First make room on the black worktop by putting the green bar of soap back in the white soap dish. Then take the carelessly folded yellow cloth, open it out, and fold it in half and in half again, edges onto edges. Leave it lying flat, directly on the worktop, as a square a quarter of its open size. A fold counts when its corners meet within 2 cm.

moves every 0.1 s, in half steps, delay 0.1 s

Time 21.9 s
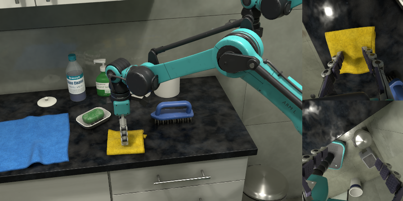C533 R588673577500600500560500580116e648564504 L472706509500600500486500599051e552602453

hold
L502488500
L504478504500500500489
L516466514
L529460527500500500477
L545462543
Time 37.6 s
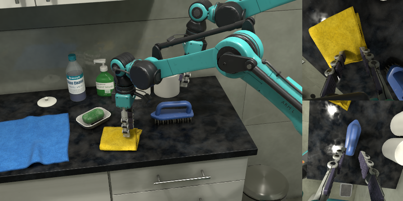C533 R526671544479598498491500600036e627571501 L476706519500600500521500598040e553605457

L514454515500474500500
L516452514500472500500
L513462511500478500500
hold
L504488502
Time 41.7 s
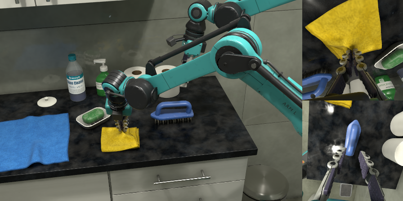C533 R526671544480598498491500600036e627571501 L470703520498593536401494510003e553596447

L484366468483538530500
L475356471485550530500
L465348472487562530500
L461348474487570530500
L457354477487576530500
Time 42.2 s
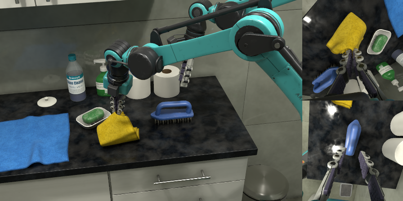C533 R526671544479598498491500600036e627571501 L466677514488595528411478539003e561585442

L454366481487580530500
L448378484485584530500
L446388486485588530500
L444396488485588530500
L449404490485582530500
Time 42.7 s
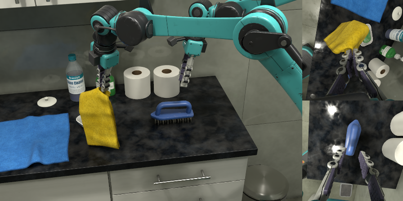C533 R526671544479598498491500600036e627571501 L456653511485595526449470581003e559586441

L459422491489568525500
L471442493492552519500
L483464496495532513500
hold
hold
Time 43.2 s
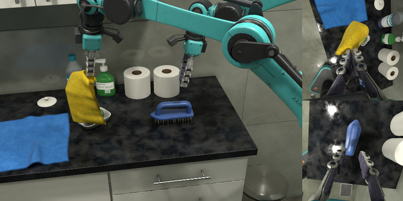C533 R526671544479598498491500600036e627571501 L449640509482595526487472595003e554591442

hold
hold
hold
hold
hold
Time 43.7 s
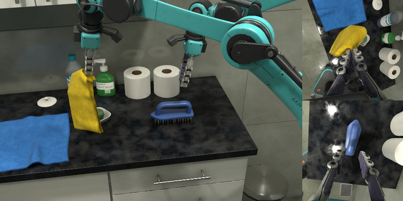C533 R526671544479598498491500600036e627571501 L449640509482595526489472595003e554590442

hold
hold
hold
hold
hold
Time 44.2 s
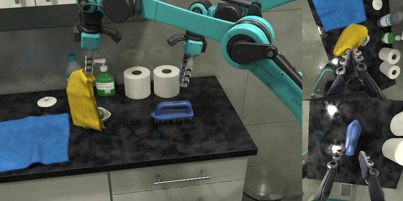C533 R526671544479598498491500600036e627571501 L449640509482595526489472595003e554591442

hold
hold
hold
hold
hold
